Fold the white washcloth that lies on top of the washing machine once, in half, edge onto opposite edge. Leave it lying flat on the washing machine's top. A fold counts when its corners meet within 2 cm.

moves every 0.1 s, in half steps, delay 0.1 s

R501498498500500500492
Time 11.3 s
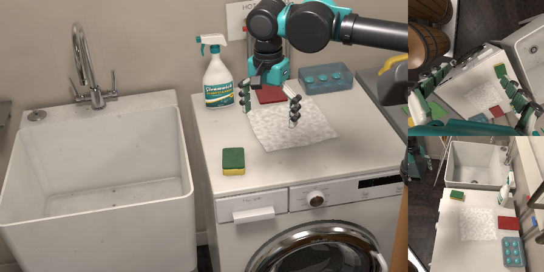C536 R525681512500600500420500560116

R501500516500504500500
R501504546500508500482
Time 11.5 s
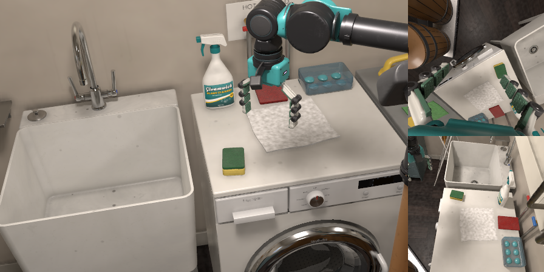C536 R525681513500600500420500560116

R503510572500512500500
R503514587500516500472
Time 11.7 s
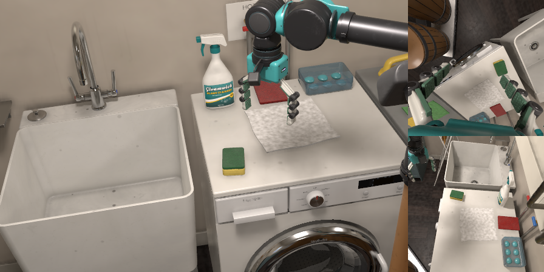C536 R525682519500600500422500563112

R503518593500518500500
R502522596502518499482
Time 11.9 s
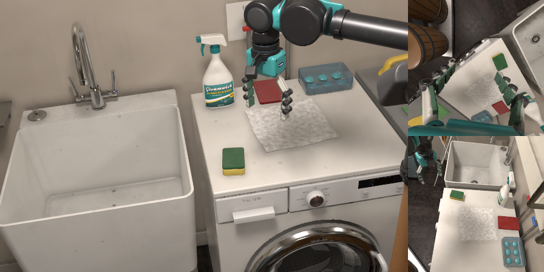C536 R524684529500600499427501568088

R501524594502516501500
R501526594502516501483
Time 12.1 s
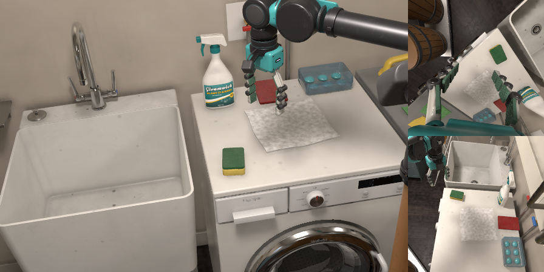C536 R524687540500600499431501573077

R503530593502518499500
R503532591502518499483
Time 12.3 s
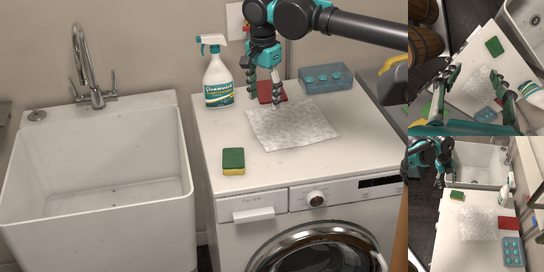C536 R524690551500600499436500577066

R503534591502518499500
R502534589502518499484
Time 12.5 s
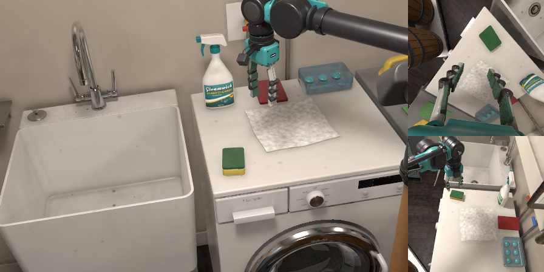C536 R524694561500600499442501581055

R502536589502516501500
R502538589501516502500
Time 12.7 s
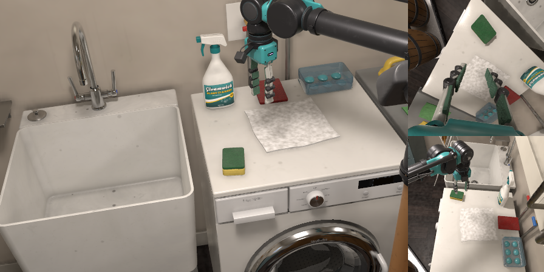C536 R524698572500600500447501585044

R501540587500518500500
R501542587502518499500
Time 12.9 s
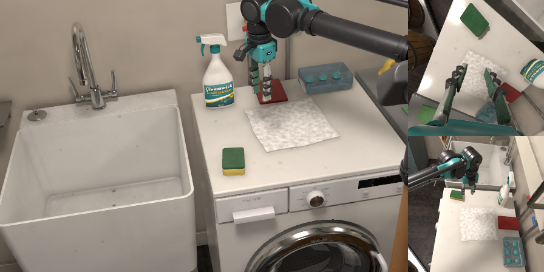C536 R524703582500600499453501588043

R503544587502518499500
R503546585502518501500
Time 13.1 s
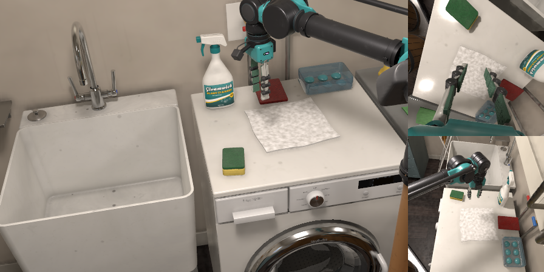C536 R524708592500600499459501591043

R502548583502518501500
R502550581502516499500
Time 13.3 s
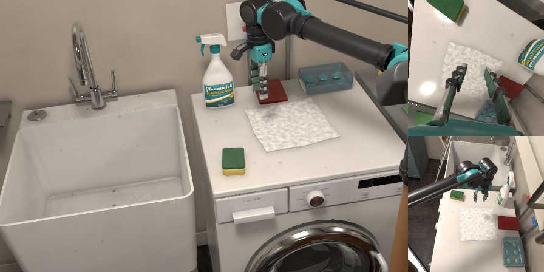C536 R524714601500600500466500594043

R502552581502514499500
R500554575500512500500
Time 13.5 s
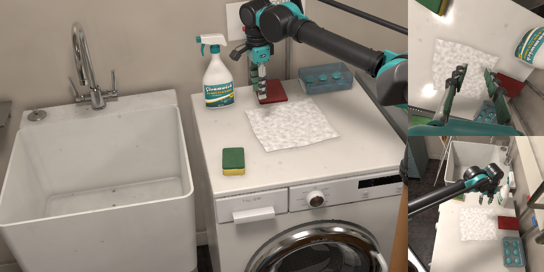C536 R524720611500600500472500596043

R502552562500508500500
R501546546502504501500
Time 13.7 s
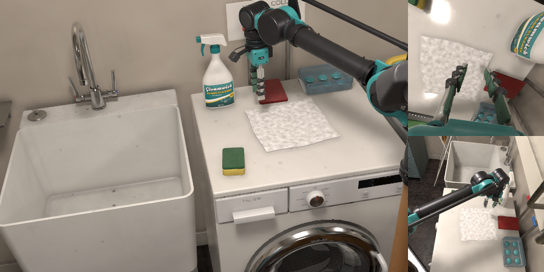C536 R524726619500600499476501597043

R502528527
R503508510
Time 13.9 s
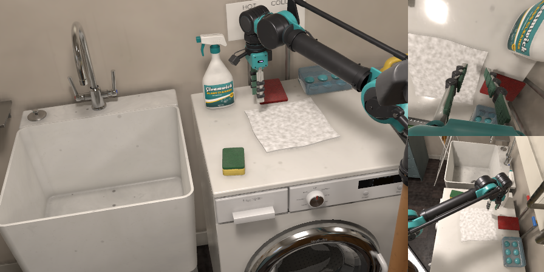C536 R524731623500600500477500597043

R500498500
hold
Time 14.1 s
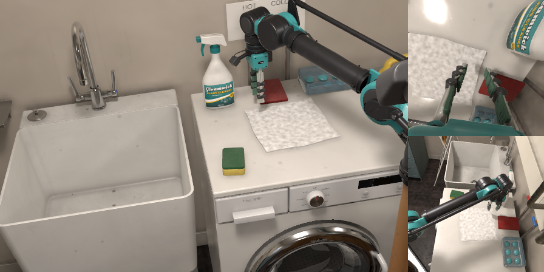C536 R525732624500600500477500597043

hold
hold
hold
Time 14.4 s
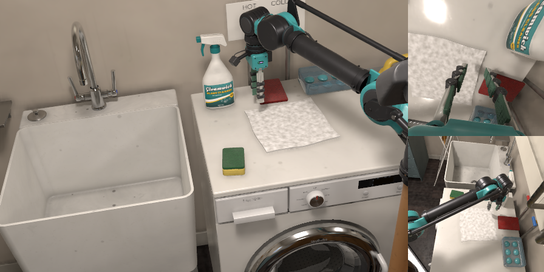C536 R524732624500600500477500597043

R501492496
hold
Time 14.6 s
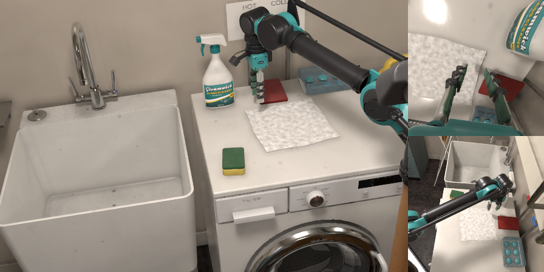C536 R524732624500600500477500597043

hold
hold
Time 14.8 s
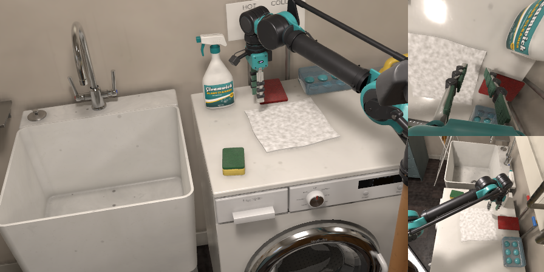C536 R524731624500600500477500597043

R503522497
R503548497
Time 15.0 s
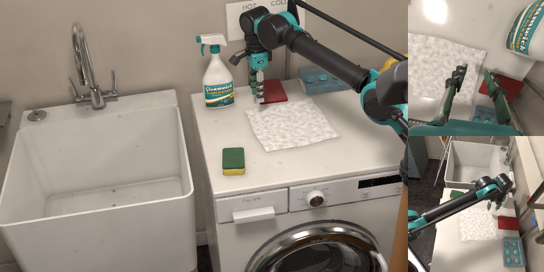C536 R524732624500600500477500597043

R504554499
R502546499
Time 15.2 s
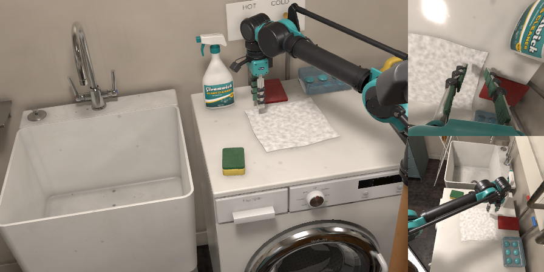C536 R525739624500600500477500597043

R501534498
R501524498
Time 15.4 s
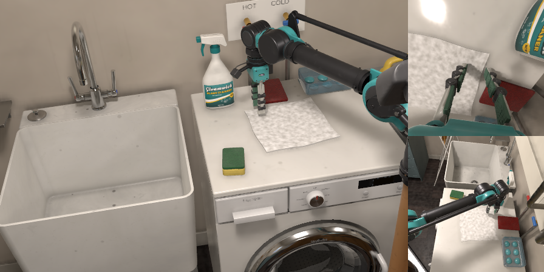C536 R525744624500600500477500597043

R501510498
hold
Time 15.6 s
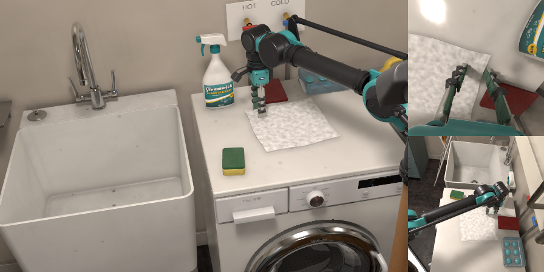C536 R525746624500600500477500597043

hold
hold
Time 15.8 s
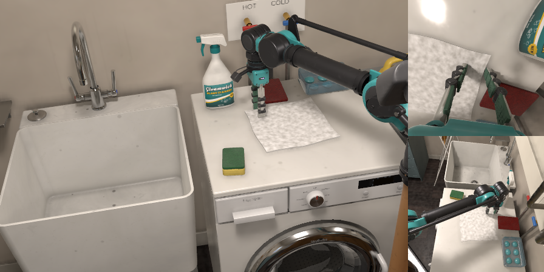C536 R525746624500600500477500597043

R499502498500500500490
R501502498500500500490
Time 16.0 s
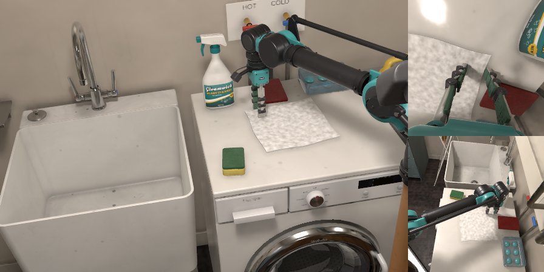C536 R525746624500600500477500597043

R501502498502500499490
hold
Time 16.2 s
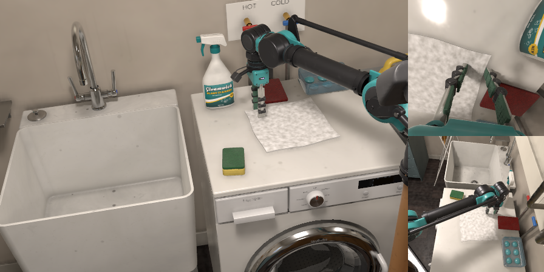C536 R525746624500600500477500597044

hold
R499502498500500500490
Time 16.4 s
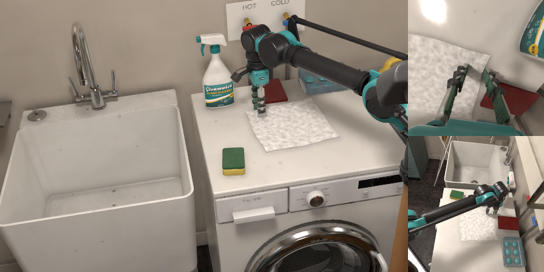C536 R525746624500600500477500597035

R500502500500500500490
R500502500502500501490
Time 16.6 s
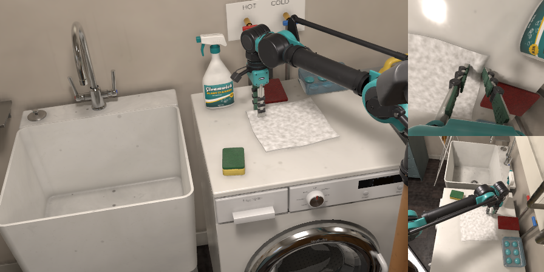C536 R525746623500600499477501597034

R500502500502500501490
R500504500502500499495
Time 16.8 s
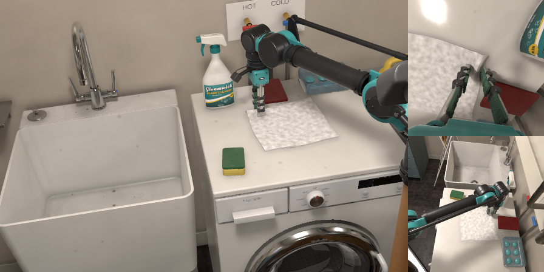C536 R525746623500600500477500597024

hold
hold
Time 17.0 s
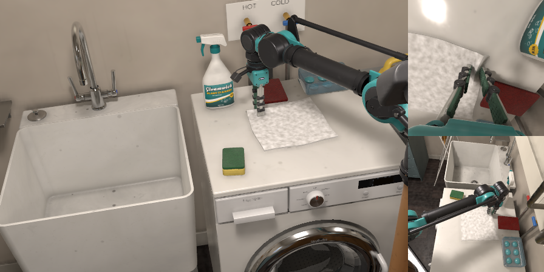C536 R525746623500600500477500597022

hold
R499502498501500502490
R501502498
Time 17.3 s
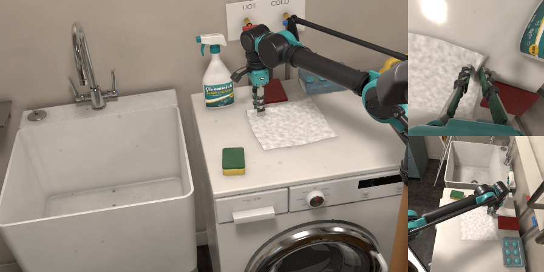C536 R525746623500600500477500597022

R503502495502500499492
R503502495502500499494
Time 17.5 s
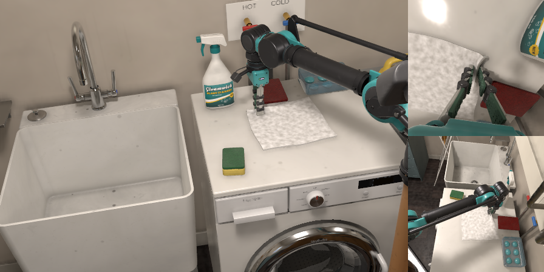C536 R525746623500600499477501597012

R502500493
R502500493
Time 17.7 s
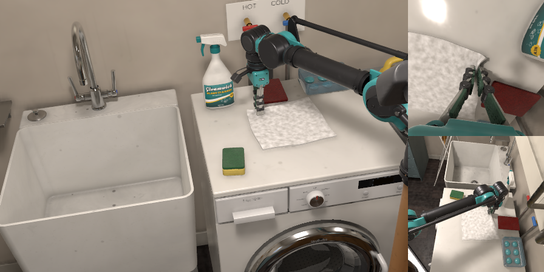C536 R525746623500600500477500597006

R502500493
R502500493
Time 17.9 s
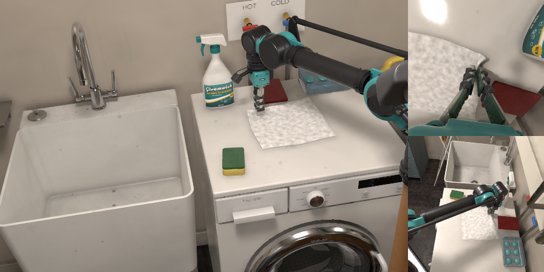C536 R525746622500600500477500597005

R502500493500500500490
R500500494
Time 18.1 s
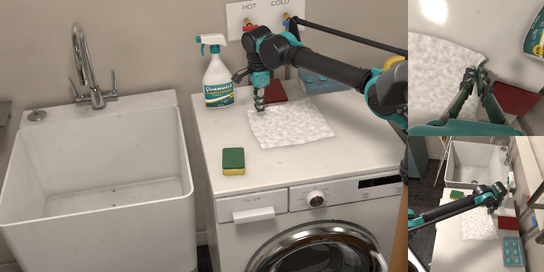C536 R525746622500600500477500597005

R500498494
R501484496502500501500
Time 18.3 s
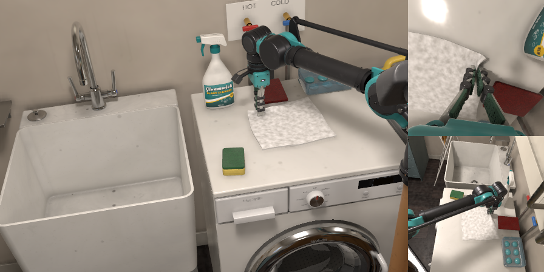C536 R525746621500600500477500597004

R503466495505500503500
R503446489509500502500
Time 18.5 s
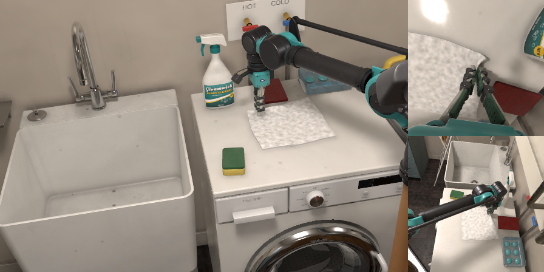C536 R525745621500600501477499597005

R503434482511500501500
R505432474511500503500
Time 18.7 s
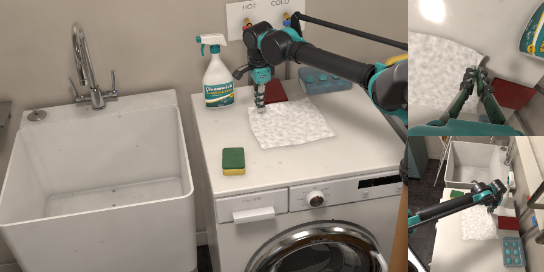C536 R526740620499600503477497597005

R507436462514500504500
R508450452513500502500
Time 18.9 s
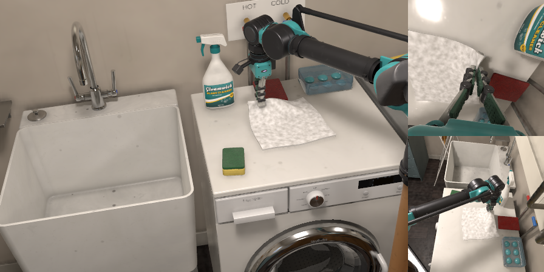C536 R526733618498600507477492597004

R508468452511500503500
R506484471507500502500
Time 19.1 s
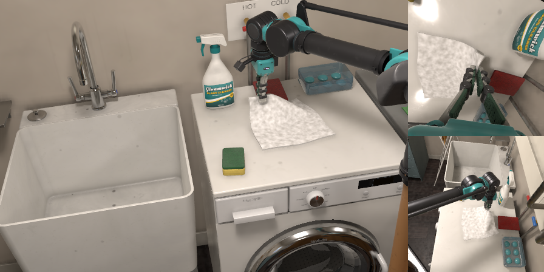C536 R527727613497599512477487596004

R503492489
hold
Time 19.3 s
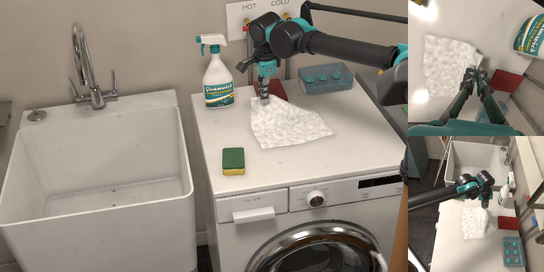C536 R528726609496599515477484596004

hold
hold
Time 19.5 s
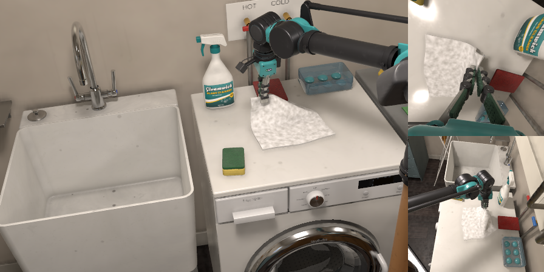C536 R528726609496599515477484596004

R501500477506500500500
R505506455513502502500
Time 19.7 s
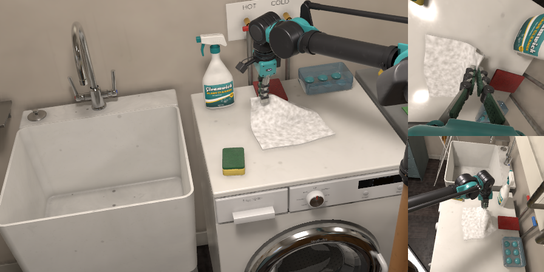C536 R528726609496599515477484596004

R507516439516502504500
R508528437516502504500
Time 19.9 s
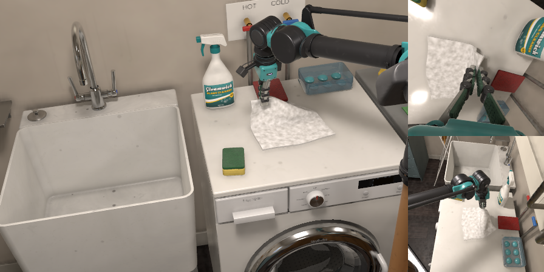C536 R528727604495598520478480595004

R507536439518502503500
R508540443516502504500
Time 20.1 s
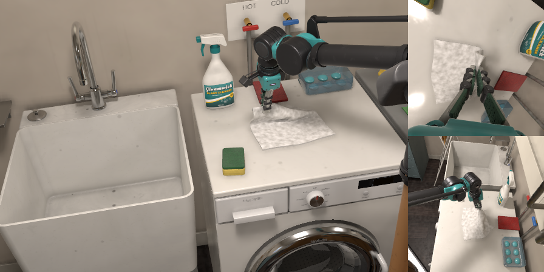C536 R529730598494596526479473594004

R506540450513502502500
R505536461513502502500
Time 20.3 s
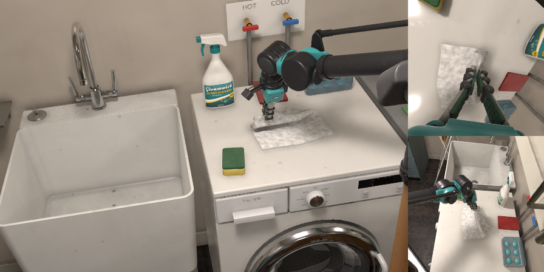C536 R530735592493594532480467592004

R501530475
R502524485500500500517
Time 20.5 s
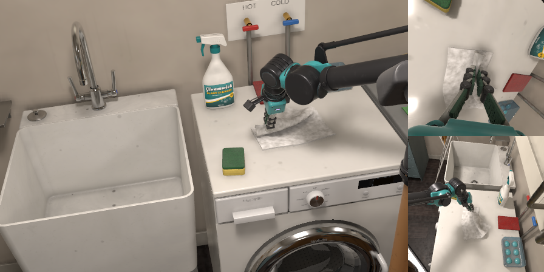C536 R530740587492593537481462590004

R501512496489500497500
R500500500478500496531
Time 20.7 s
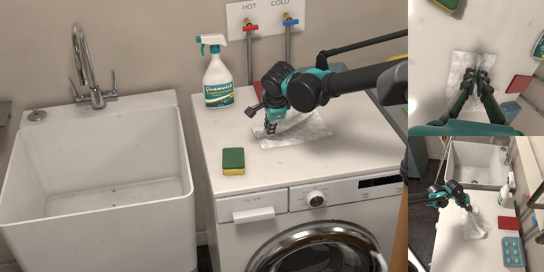C536 R530743586492592538481462590004

R500496500471500494500
R501496498469500493500
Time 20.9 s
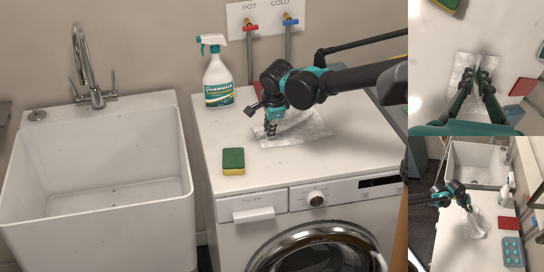C536 R530743586494595530480469593014

R502496493467500493500
R503496491469500495500
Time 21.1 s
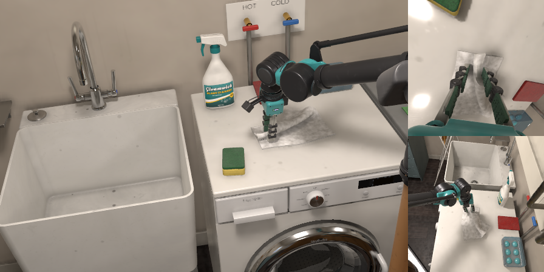C536 R530743586496598519480481596035

R502496493482500497500
hold
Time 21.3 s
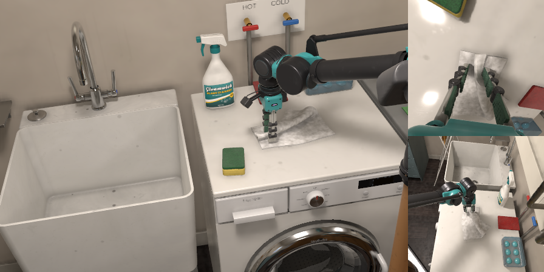C536 R530743585499600507479493598036

hold
hold
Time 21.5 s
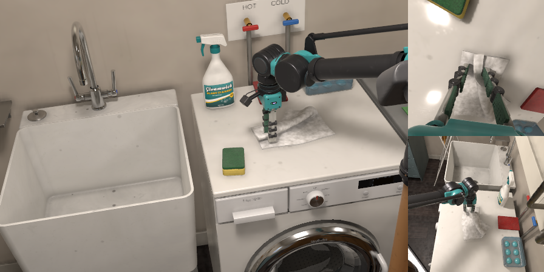C536 R530743585499600504479496598036

hold
hold
R502498499
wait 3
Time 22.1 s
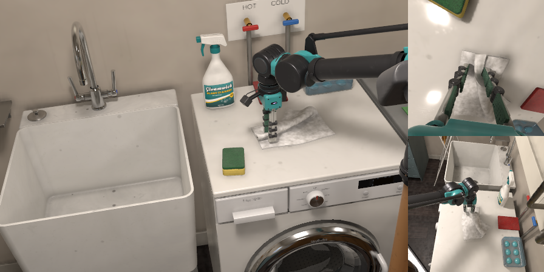C536 R531743585499600504479495598036

R506496477
R509494455
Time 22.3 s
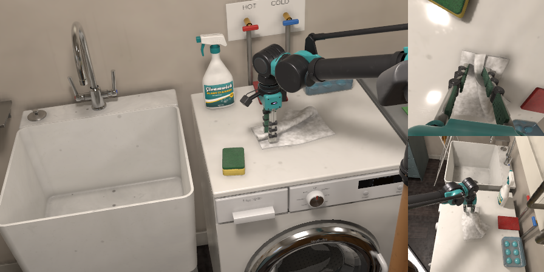C536 R531743584499600504479496598036

R510494445
R512492442
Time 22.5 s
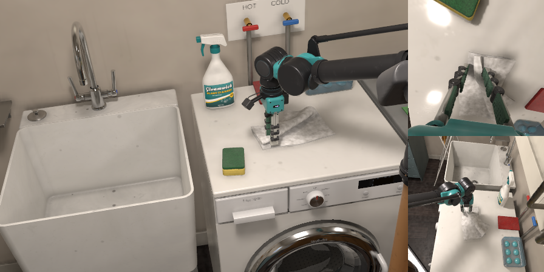C536 R532743579499600505479495598036

R515482439
R517470445498498501500
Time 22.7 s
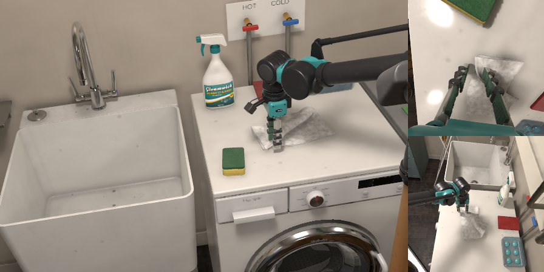C536 R533742573499600505479495598036

R517458480498486499500
R518452519498472499500
